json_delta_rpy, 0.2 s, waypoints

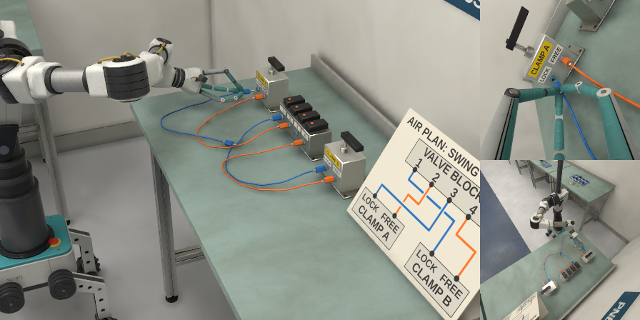R 736 -182 926, 92 0 -39, -39 0 -92, 3, tips 0 -6 197, 9 3 199, -8 2 199. Base. Camera 63 -1983 1947, 29 78 -56, 93 -36 -1

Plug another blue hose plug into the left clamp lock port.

{"arm": {"position": {"x": 3.9, "y": 0.4, "z": 1.3}, "rotation": {"roll": -0.1, "pitch": -1.5, "yaw": 1.0}, "grip": 0.00, "thumb": {"thumb_x": 0.0, "thumb_y": 1.8, "thumb_z": -0.3}, "index": {"index_x": -7.3, "index_y": -2.2, "index_z": -2.2}, "middle": {"middle_x": 7.8, "middle_y": -2.0, "middle_z": -3.0}}, "base": {"forward": -0.1, "left": 0.0, "turn_left": 0.0}}
